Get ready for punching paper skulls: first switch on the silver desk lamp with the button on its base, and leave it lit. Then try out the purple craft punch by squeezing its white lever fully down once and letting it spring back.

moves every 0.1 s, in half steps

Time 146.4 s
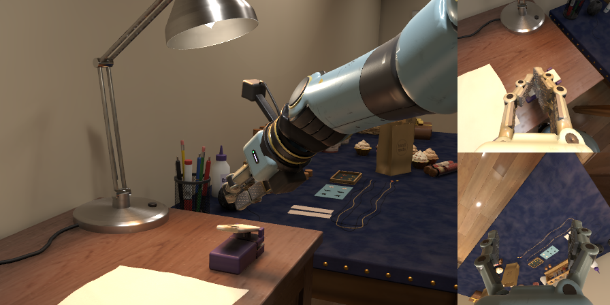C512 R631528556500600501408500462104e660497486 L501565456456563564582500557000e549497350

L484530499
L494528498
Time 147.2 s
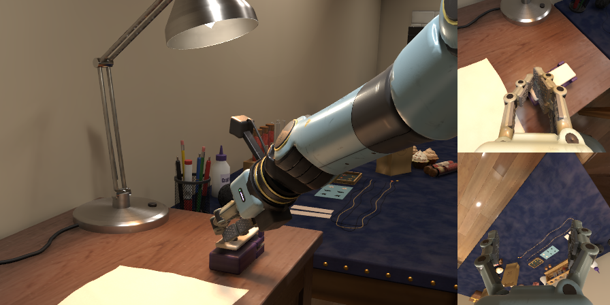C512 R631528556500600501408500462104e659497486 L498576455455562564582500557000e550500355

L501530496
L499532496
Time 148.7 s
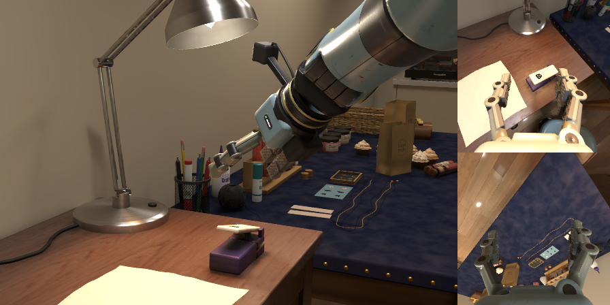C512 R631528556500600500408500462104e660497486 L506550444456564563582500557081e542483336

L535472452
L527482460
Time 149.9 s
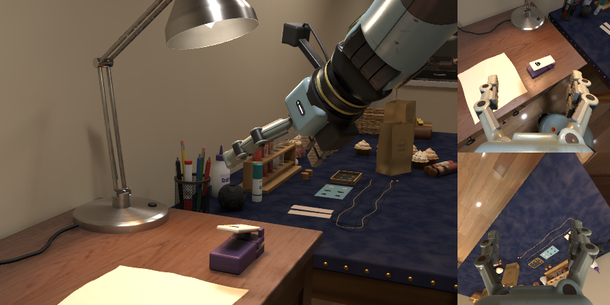C512 R631528556500600500408500462104e660497486 L513546435456563563582500557104e542474328

hold
hold
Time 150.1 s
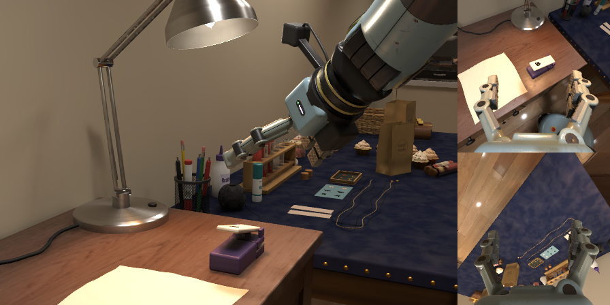C512 R631528556500600500408500462104e660497486 L513546435456563563582500557104e542474328

done
